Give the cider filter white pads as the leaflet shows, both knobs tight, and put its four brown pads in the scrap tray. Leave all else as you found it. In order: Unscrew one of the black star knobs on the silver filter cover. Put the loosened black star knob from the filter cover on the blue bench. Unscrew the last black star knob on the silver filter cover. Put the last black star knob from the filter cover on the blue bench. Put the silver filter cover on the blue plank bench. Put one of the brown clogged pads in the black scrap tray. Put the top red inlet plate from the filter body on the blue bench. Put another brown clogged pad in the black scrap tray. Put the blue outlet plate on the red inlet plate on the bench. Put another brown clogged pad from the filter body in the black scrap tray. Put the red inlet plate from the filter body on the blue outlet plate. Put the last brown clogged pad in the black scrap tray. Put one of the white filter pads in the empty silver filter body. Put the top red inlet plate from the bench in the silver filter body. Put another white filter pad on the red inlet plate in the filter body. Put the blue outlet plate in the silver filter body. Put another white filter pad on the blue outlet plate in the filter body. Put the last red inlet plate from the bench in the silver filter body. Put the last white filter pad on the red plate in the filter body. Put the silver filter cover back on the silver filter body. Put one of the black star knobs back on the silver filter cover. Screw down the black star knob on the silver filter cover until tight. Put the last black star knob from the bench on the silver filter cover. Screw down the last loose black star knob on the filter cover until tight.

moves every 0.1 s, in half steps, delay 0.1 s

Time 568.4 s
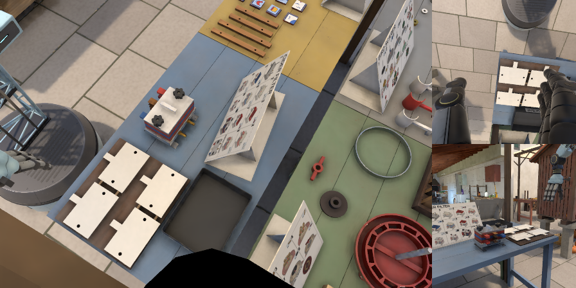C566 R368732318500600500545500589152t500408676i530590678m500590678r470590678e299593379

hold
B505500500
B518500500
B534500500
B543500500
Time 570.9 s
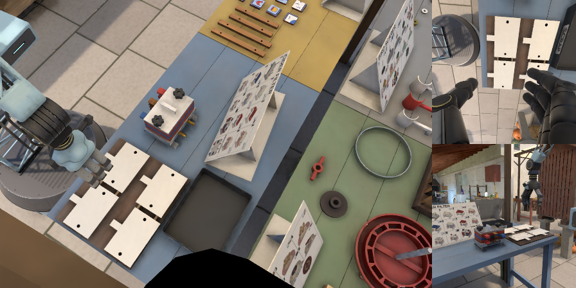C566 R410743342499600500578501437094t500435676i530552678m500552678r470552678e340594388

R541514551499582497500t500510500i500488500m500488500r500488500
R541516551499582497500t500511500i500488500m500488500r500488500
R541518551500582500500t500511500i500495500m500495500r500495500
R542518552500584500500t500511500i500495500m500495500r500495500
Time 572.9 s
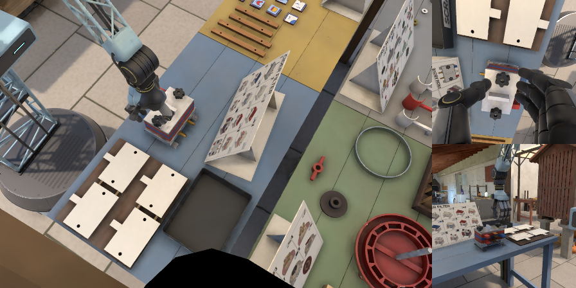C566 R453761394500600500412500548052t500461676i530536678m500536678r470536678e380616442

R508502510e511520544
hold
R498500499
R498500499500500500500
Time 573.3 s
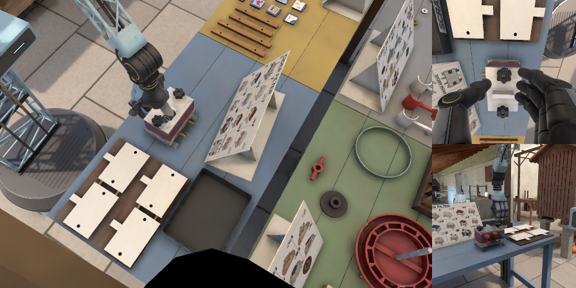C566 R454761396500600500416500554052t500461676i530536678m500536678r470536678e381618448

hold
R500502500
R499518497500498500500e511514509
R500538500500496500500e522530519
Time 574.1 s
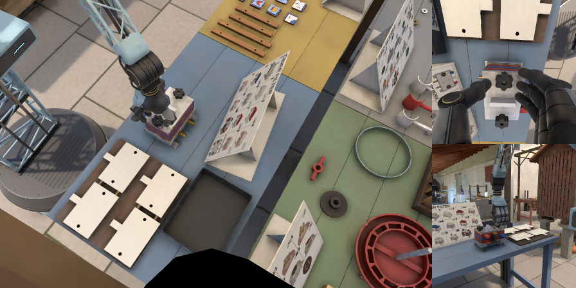C566 R454771396500600500415500552052t500461676i530536678m500536678r470536678e387627453

R498516499
hold
R500500500
hold
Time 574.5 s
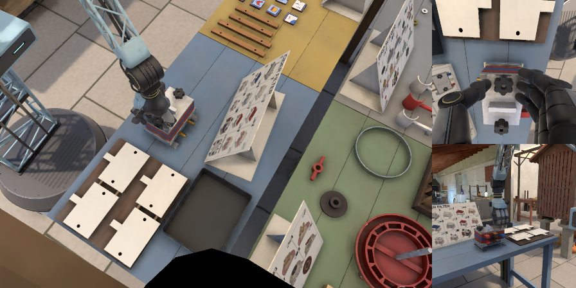C566 R453773396500600500415500552052t500461676i530536678m500536678r470536678e388628453

hold
Rt500503500i500497500m500497500r500497500
Rt500507500i500494500m500494500r500494500
Rt500510500i500490500m500490500r500490500
Rt500511500i500489500m500489500r500489500
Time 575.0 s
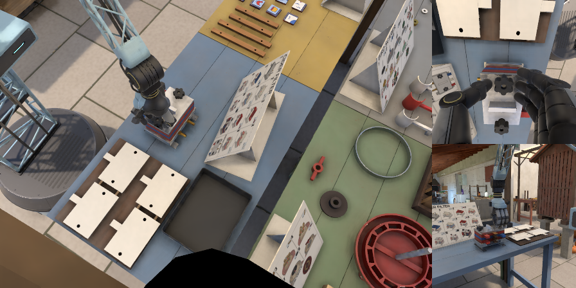C566 R454773396500600500415500552045t500465676i530533678m500533678r470533678e388628453

Rt500505499i500498500m500498500r500498500
Rt500512497i500495499m500495499r500495499
Rt500518493i500493497m500491497r500493497
Rt500520493i500491497m500489497r500491497
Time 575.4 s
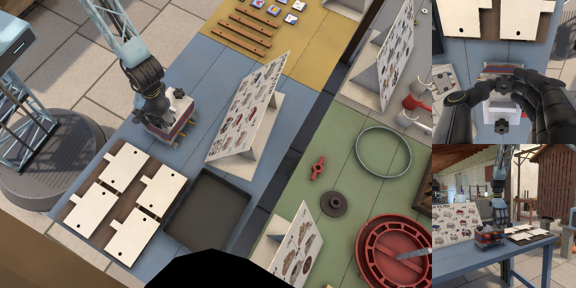C566 R454773395500600500415500552032t500472675i530524677m500528678r470524677e388628453

R499498502500480500500t500520493i500492498m500487497r500492498
R499498502500442500500t500518494
R501498503500410500500t500517494
R498498504500396500500t500514495
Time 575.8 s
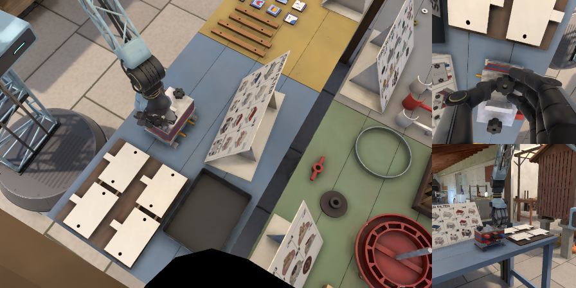C566 R454773395499600500402499521031t500475675i530517675m500529678r470517675e388625448

R498498504501394498500t500512496i500501501m500489497r500501501
R497498503501392498500t500510497i500503501m500490497r500503501
R497498503501392498500t500508497
R497498501500390500500t500507498i500503501m500491498r500503501
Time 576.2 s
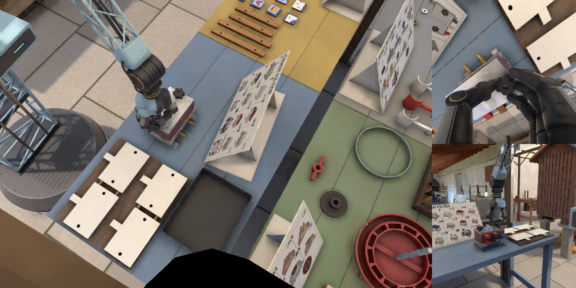C566 R454773396500600500414500449031t500475675i530518676m500529678r470518676e386621438

R497498501500390500500t500506498m500489497
R497498501502388501500
R497498501503390499500t500507498m500488497
R498498499503390499500
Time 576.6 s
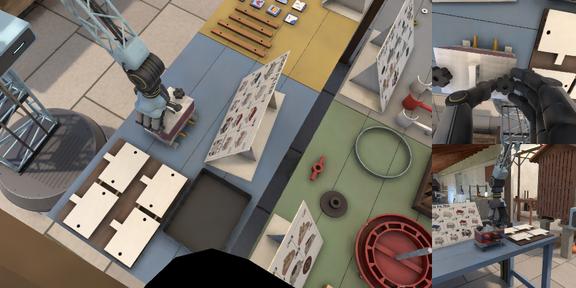C566 R454773396499600500474500403031t500474675i530520676m500529678r470520676e384617428

R498498499501390498500
R498500499500388500500
R498500499500386500500
R498498499502386501500
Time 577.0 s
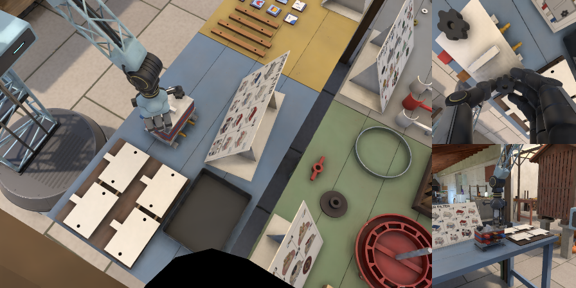C566 R453773396500600499550500413031t500474675i530520677m500529678r470520677e381615417

R498498499502386501500
R501500498502386501500
R501500498500386500500
R501500498500386500500
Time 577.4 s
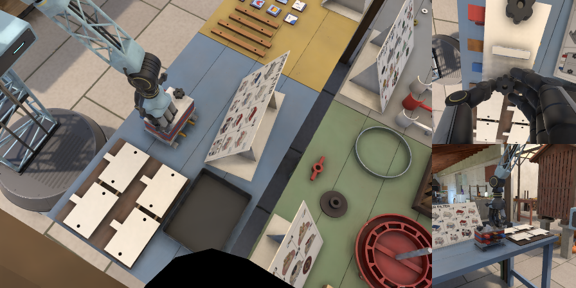C566 R453773396500600499597500476031t500474675i530520677m500528678r470520677e379615405

R501500498502388501500
R501500498502388501500
R502500501502390501500
R502500501500390500500
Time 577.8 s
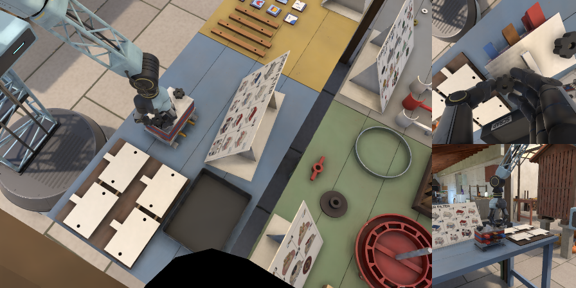C566 R453773395500600499590500544031t500473676i530520677m500528678r470520677e378616397

R502500501502392501500
R502500501502392501500m500491498
R502500501502392501500
R502500501500392500500
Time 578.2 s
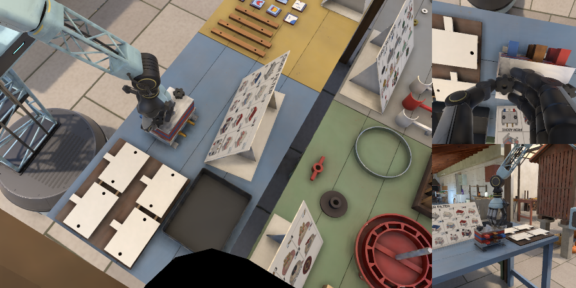C566 R453773395500600500525500597031t500473676i530520677m500528678r470520677e375619383

R502500501500392500500
R502500501500394500500
R501500503502396501500
R501500503502396501500
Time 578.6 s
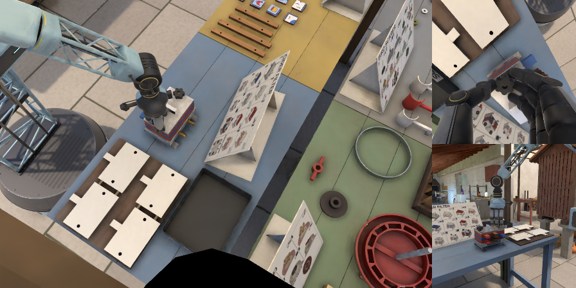C566 R454773395500600499461501592032t500473676i530520677m500528678r470520677e374622375

R501500503500396500500t500508498
R501500503500398500500t500507498
R500500504500400500500
R501502503502400501500
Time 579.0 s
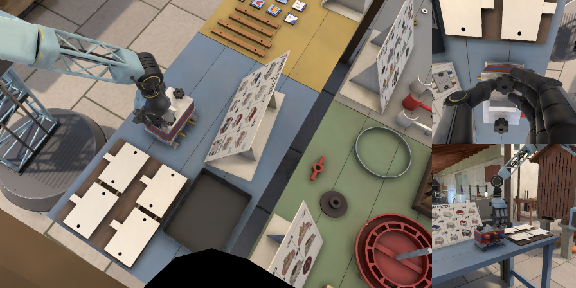C566 R454772396500600500406500535032t500473676i530520677m500528679r470520677e372629363

R498502504500400500500t500506498i500501500r500501500
R499500502500410500500
R499502502500446500500
hold
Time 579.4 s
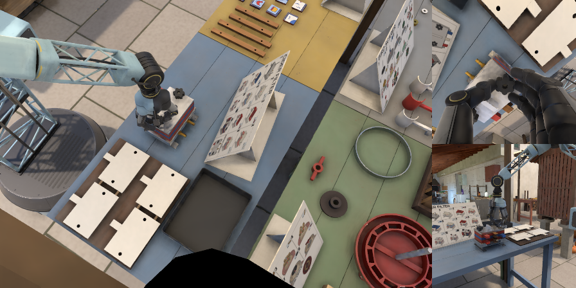C566 R454773396500600500403500477032t500474676i530521677m500528679r470521677e371634356

hold
R499500502t500503500i500501501m500492498r500501501
R499498502t500502500m500496499
R499494502t500500499i500500499m500501500r500500499
R499490502501506498500t500500499i500500499r500500499
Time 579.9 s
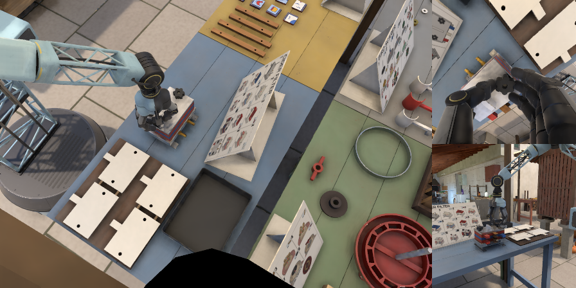C566 R454772396500600500403500477033t500473676i530522677m500529679r470522677e370634356

R500488500500538500500t500499500m500501500e494486508
R499486497500574500500t500499500i500502500r500502500
R501490498500594500500t500498500i500503501m500501500r500503501
R498494499500600500500t500494500i500507501m500504500r500507501
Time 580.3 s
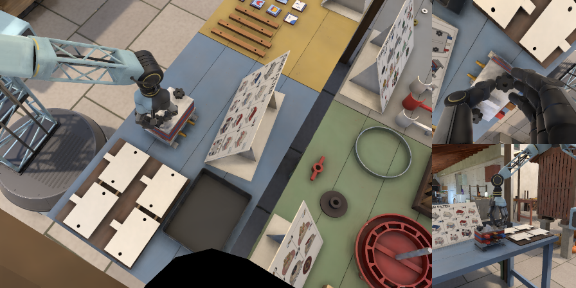C566 R454770396500600500401500510037t500471676i530522676m500532679r470522676e370630360

R499498497500602500500t500490500i500511501m500508499r500511501
R499500497500602500500t500488500i500512501r500512501
R499498497500602500500t500493500m500503499
R498498499500602500500t500498500m500499500
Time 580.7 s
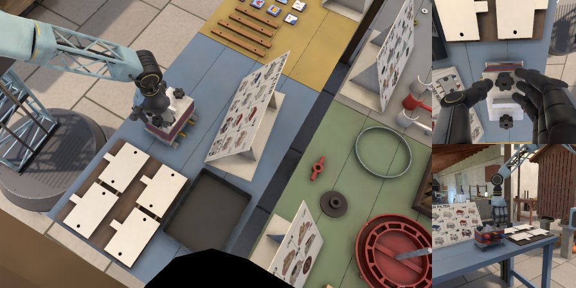C566 R454770396500600500431500573054t500461676i530533678m500539678r470533678e371623370

R500500500500604500500m500498500
R498500499500604500500
R498498499500606500500
R497498501499606502500i500501500r500501500
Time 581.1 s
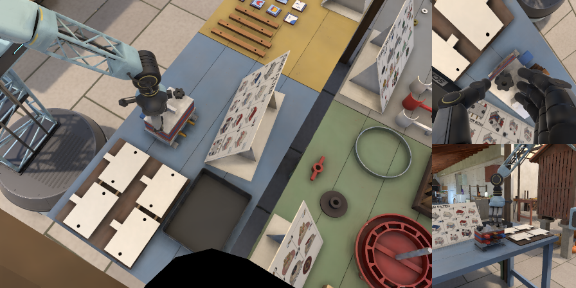C566 R454770395500600500498500600053t500461676i530536678m500537678r470536678e373619380

R499500502500606500500
R499500502500608500500
R498498499500610500500
R497498501500610500500
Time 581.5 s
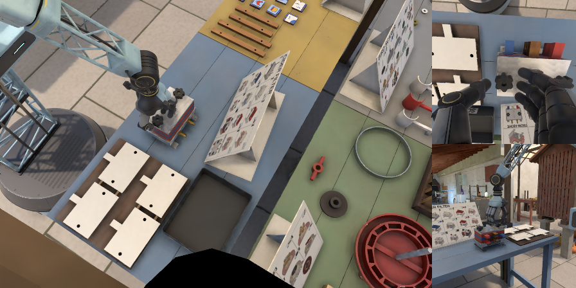C566 R453770395500600500568500574053t500461676i530536678m500537678r470536678e375615391

R499500502499610502500
R499500502500610500500
R499500502500610500500
R499500502500610500500
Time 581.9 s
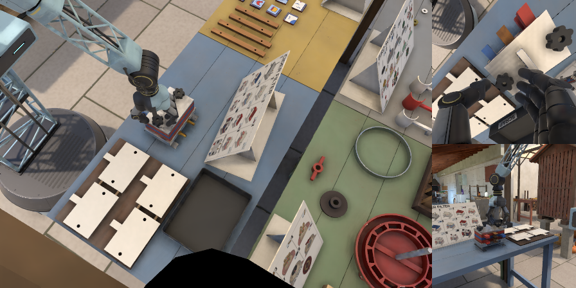C566 R453770396500600500600500505053t500461676i530537678m500537678r470537678e377614402

R501500503499610502500
R502500501500610500500
R502500501498610499500
R500500500498610499500
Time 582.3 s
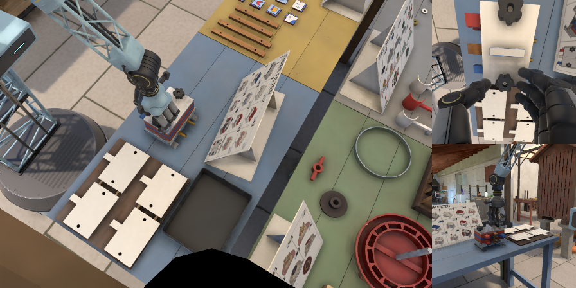C566 R453770396500600501574500433053t500461676i530537678m500537678r470537678e379614413

R501500503499610502500
R500500500500610500500
R501500498500610500500
R500500500500610500500
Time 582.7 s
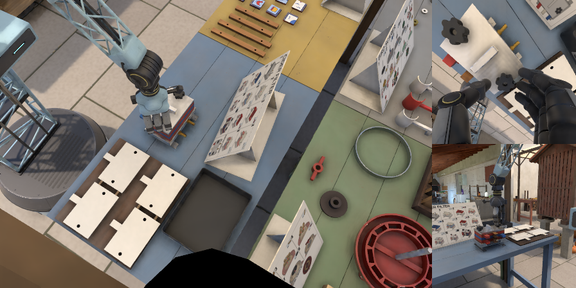C566 R454770396500600501506501400053t500461676i530537678m500537678r470537678e381615424

R502502501500610500500
R502504501497610501500
R501508498497610501500
R501510498500608500500
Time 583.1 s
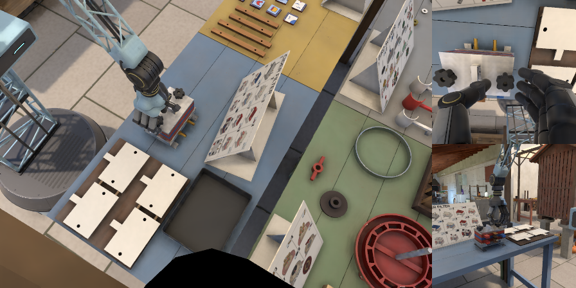C566 R454770396500600500434500425053t500461676i530537678m500537678r470537678e384618435

R499510497500604500500
R499506497500572500500
hold
hold
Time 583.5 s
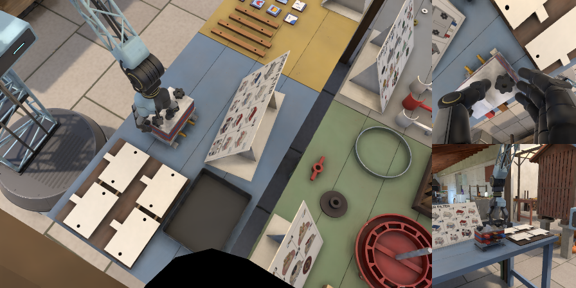C566 R454772396500600501403500476053t500461676i530537678m500537678r470537678e386621442

hold
hold
Rt500503500i500498500m500497500r500498500
R498502499t500507500i500494500m500493500r500494500
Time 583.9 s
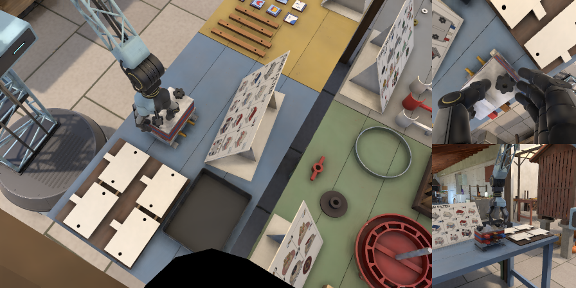C566 R454772396500600501403500476053t500461676i530537678m500537678r470537678e386621442

R500504500t500510500i500491500m500490500r500491500
R500504500500494500500t500511500i500489500m500489500r500489500
R500502500500460500500t500503499i500499500m500498499r500499500
R500500500500420500500t500507497i500499499m500496498r500499499
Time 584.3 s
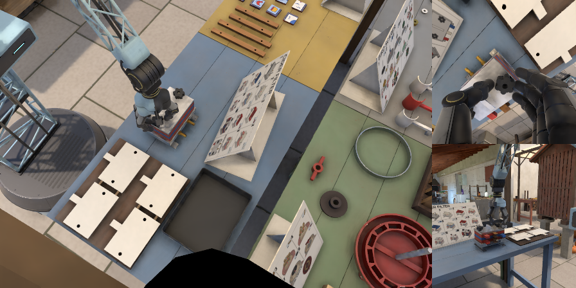C566 R454773396500600500404500473037t500470676i530527678m500530679r470527678e386621440

R500500500500396500500t500514495i500497498m500492497r500497498
R500498500500390500500t500518494i500493498m500489497r500493498
R499498502500390500500
R498498499501390498500t500518494i500493499m500484497r500493499
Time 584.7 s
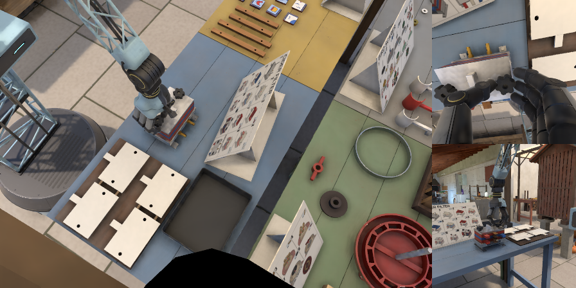C566 R454773397499600500445500416035t500473675i530524676m500531678r470524676e384618431

R499498497501390498500i500494499m500483496r500494499
R499498497503390499500m500481496
R500498496502390501500
R502498496502390501500t500516495
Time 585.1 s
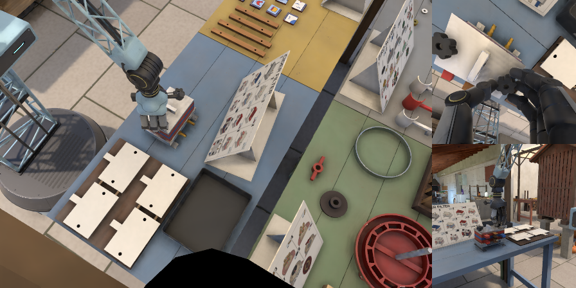C566 R453773397500600500520500402034t500475675i530518675m500531678r470518675e382616420

R502498496500388500500t500515495m500482496
R502498496503388499500t500514495m500483496
R503500497503390499500t500513496i500501501m500484497r500501501
R503500499502390501500t500512496m500485496
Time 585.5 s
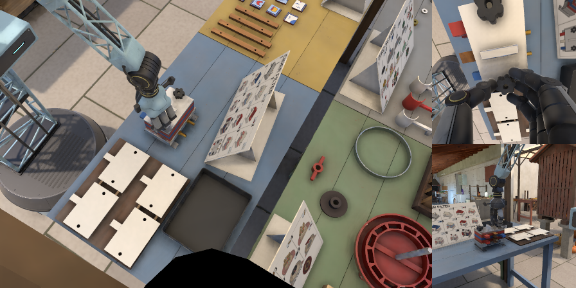C566 R453773396500600500583500444033t500474675i530517675m500531679r470517675e379615408

R503500499500390500500i500502501m500486497r500502501
R503500499502390501500t500511497e490508434
R504500500502388501500i500502500m500487497r500502500
R504500500502388501500t500510497
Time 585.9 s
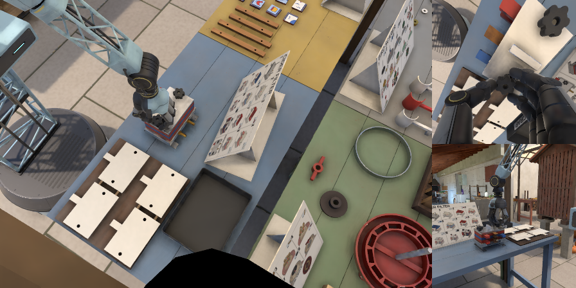C566 R453772395500600499600500509034t500473675i530519676m500530679r470519676e378615400

R504500502500390500500m500488497
R502500501500390500500
R502500501502390501500t500512496
R501502503502390501500
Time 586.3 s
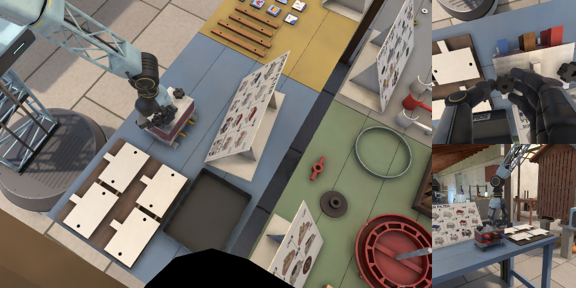C566 R453772395500600499557501582034t500473676i530520676m500530679r470520676e375618385

R501502503500392500500
R500500504500394500500
R500500504500394500500m500487497
R500500504502396501500i500499500r500499500
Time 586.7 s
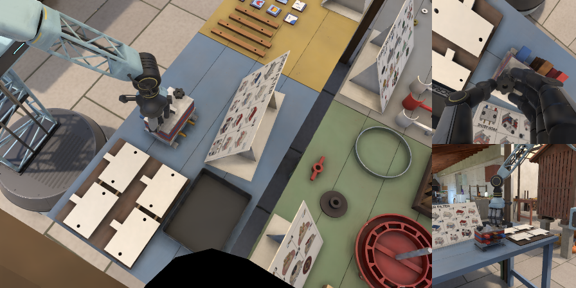C566 R454772395500600499485501599033t500473676i530520676m500529679r470520676e373622375

R498500504502396501500t500512496
R498502504500398500500
R498500504500398500500
R498500504500398500500
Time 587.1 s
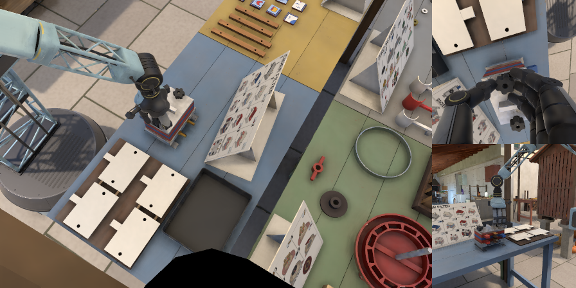C566 R454772395501600500423500563032t500473675i530520676m500529679r470520676e372627365

R499502502500398500500t500511497
R497500501500400500500e492536450
R497500501500404500500t500510497i500501500m500488497r500501500
R497502501500434500500
